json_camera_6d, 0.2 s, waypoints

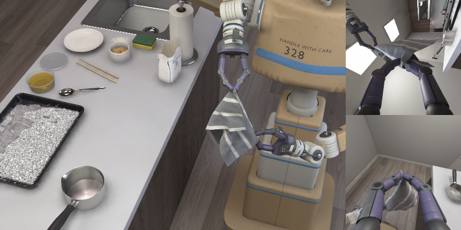R 169 -84 1375, -4 96 -29, -100 -3 6, 0, tips 0 -11 148, 0 4 148. L 268 71 1563, -87 -25 -42, -47 67 57, 0, tips 0 2 146, 0 -11 148. Camera 2239, -2 -71 -71
{"right": {"position": [0.169, -0.084, 1.375], "rotation": [-0.051, -0.295, -0.954, -0.998, -0.027, 0.061], "gripper": 0.000, "thumb": [0.000, -0.011, 0.148], "index": [0.000, 0.004, 0.148]}, "left": {"position": [0.268, 0.071, 1.563], "rotation": [-0.144, -0.695, 0.704, -0.470, 0.674, 0.569], "gripper": 0.000, "thumb": [0.000, 0.002, 0.146], "index": [0.000, -0.011, 0.148]}}

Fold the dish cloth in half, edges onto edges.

{"right": {"position": [0.169, -0.084, 1.375], "rotation": [-0.051, -0.295, -0.954, -0.998, -0.027, 0.061], "gripper": 0.000, "thumb": [0.000, 0.011, 0.137], "index": [0.000, -0.022, 0.132]}, "left": {"position": [0.268, 0.071, 1.563], "rotation": [-0.145, -0.695, 0.704, -0.470, 0.674, 0.569], "gripper": 0.000, "thumb": [0.000, -0.030, 0.123], "index": [0.000, 0.036, 0.111]}}
